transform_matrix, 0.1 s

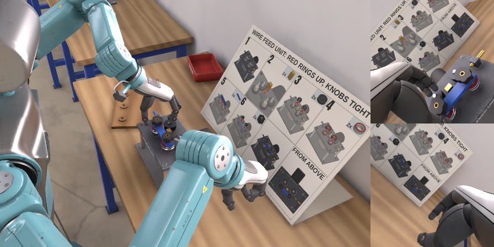R 546 -368 191, 0 0 -100, 100 6 0, 18, tips 15 23 124, 15 70 125, 7 44 74. L 493 -15 147, 0 -1 -100, -99 13 0, 51, tips 16 -10 125, 24 -76 125, 6 -76 125. Base. Camera 263 -729 773, 30 70 -65, 92 -38 2
right matrix: -0.058 0.998 0.005 0.546 0.998 0.058 -0.002 -0.368 -0.002 0.005 -1.000 0.191; gripper: 0.018; thumb: 0.015 0.023 0.124; index: 0.015 0.070 0.125; middle: 0.007 0.044 0.074
left matrix: -0.135 -0.991 0.001 0.493 -0.991 0.135 -0.006 -0.015 0.006 -0.001 -1.000 0.147; gripper: 0.051; thumb: 0.016 -0.010 0.125; index: 0.024 -0.076 0.125; middle: 0.006 -0.076 0.125
base: 0.000 0.000 0.000

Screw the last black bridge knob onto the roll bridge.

right gripper: 0.019; thumb: 0.015 0.024 0.124
left matrix: -0.126 -0.992 0.001 0.493 -0.992 0.126 -0.006 -0.014 0.006 -0.001 -1.000 0.147; gripper: 0.045; thumb: 0.015 -0.017 0.125
